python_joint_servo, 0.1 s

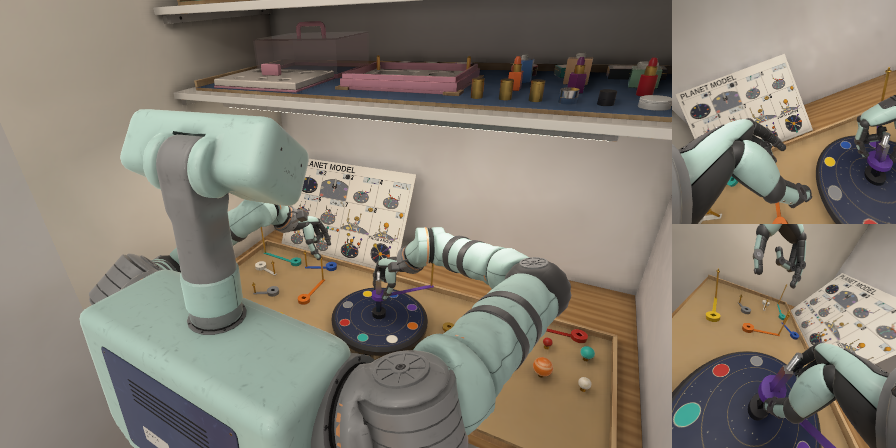R joints 87 36 -87 79 -79 43 167, 509 39 101, -26 17 -95, 55 84 0, 16, tips 12 19 104, 13 58 105, 5 38 52. L joints 38 50 -17 123 80 -104 102, 491 187 192, 9 -43 -90, -98 -20 0, 36, tips 13 -6 104, 12 -72 105, 5 -36 62. Torso joints 300. Base. Camera -220 -345 737, 72 50 -48, 54 -84 -6
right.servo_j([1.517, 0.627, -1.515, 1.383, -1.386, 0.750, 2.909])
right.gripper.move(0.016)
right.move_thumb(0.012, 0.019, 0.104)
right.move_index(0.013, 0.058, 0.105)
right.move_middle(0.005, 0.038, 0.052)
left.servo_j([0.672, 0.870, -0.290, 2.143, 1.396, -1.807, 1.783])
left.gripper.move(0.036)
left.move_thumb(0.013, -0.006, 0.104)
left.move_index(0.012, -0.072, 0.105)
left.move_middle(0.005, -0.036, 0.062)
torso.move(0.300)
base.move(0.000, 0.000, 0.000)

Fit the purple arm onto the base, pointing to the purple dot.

right.servo_j([1.507, 0.620, -1.519, 1.378, -1.389, 0.740, 2.909])
right.gripper.move(0.002)
right.move_thumb(0.017, 0.054, 0.089)
right.move_index(0.019, 0.024, 0.089)
